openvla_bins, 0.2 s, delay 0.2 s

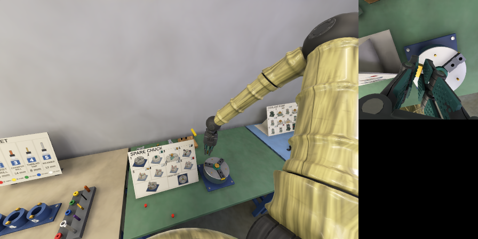R 194 212 816, -1 82 57, 96 17 -23, 11. Base. Camera 833, 0 -83 -56

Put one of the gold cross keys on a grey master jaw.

129 144 135 128 128 128 0 128 128 128
